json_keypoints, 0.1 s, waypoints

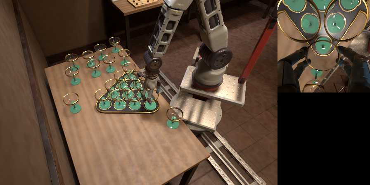R 504 -263 106, 0 0 -100, -99 14 0, 72, tips 18 -47 147, 18 41 147, -18 41 147, -18 -45 147. Base. Camera 1179 -32 927, -61 -28 -75, -39 92 -2
{"arm": {"points": [503.9, -263.5, 226.2, 549.0, -269.8, 106.0, 458.2, -256.6, 106.3], "thumb": [18.3, -47.0, 146.8], "index": [18.4, 40.8, 146.6], "middle": [-18.4, 41.5, 146.7], "ring": [-18.4, -44.5, 146.6]}, "base": [0.0, 0.0, 0.000]}

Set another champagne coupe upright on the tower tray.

{"arm": {"points": [503.3, -264.5, 221.9, 540.5, -269.7, 101.8, 465.4, -258.8, 102.0], "thumb": [18.3, -42.5, 146.8], "index": [18.4, 31.5, 146.1], "middle": [-18.4, 32.3, 146.2], "ring": [-18.4, -32.7, 146.1]}}
